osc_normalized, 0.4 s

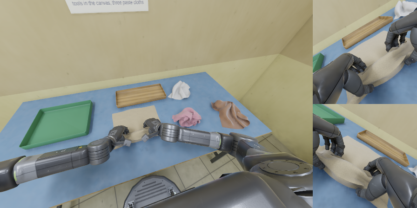R 387 -59 19, 10 26 -96, 98 14 14, 38, tips 17 15 124, 21 69 126, 4 67 126, -13 66 122, -28 62 109. L 387 62 19, 9 -26 -96, -98 14 -13, 39, tips 17 -14 125, 21 -70 126, 4 -67 126, -12 -64 122, -28 -63 109. Base. Camera 81 -22 601, 64 -19 -74, -27 -96 1

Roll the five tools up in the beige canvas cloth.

[0.000, 0.000, 0.000, 0.000, 0.000, 0.000, 0.52, 0.000, 0.000, 0.000, 0.000, 0.000, 0.000, 0.000, 0.000, 0.000, 0.000, 0.000, 0.000, 0.000, 0.000, 0.000, 0.000, 0.000, 0.000, 0.000, 0.000, 0.000, 0.50, 0.000, 0.000, 0.000, 0.000, 0.000, 0.000, 0.000, 0.000, 0.000, 0.000, 0.000, 0.000, 0.000, 0.000, 0.000, 0.000, 0.000, 0.000]
